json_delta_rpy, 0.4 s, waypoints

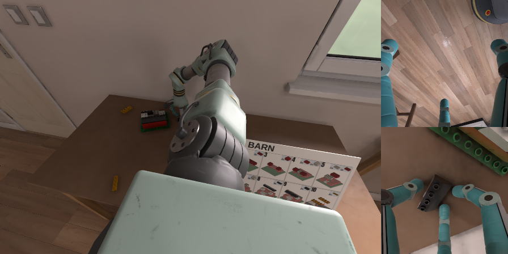R 236 -718 782, 0 0 -100, 41 -91 0, 44, tips 0 -45 147, 20 11 146, -20 12 147. L 51 606 1086, 0 0 -100, 0 -100 0, 142, tips 0 82 147, 71 -41 147, -71 -41 147. Base. Head -78 47. Camera 40 -79 1402, 14 -66 -73, -98 -21 0

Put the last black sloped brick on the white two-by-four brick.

{"right": {"position": {"x": -0.9, "y": -0.8, "z": -3.6}, "rotation": {"roll": -0.1, "pitch": 0.0, "yaw": 0.0}, "grip": 0.24, "thumb": {"thumb_x": 0.0, "thumb_y": 10.0, "thumb_z": 0.0}, "index": {"index_x": -6.0, "index_y": -4.0, "index_z": 1.0}, "middle": {"middle_x": 7.0, "middle_y": -4.0, "middle_z": 0.0}}, "left": {"position": {"x": -0.4, "y": 0.3, "z": -0.2}}, "base": {"forward": -0.1, "left": 0.1, "turn_left": 0.0}}
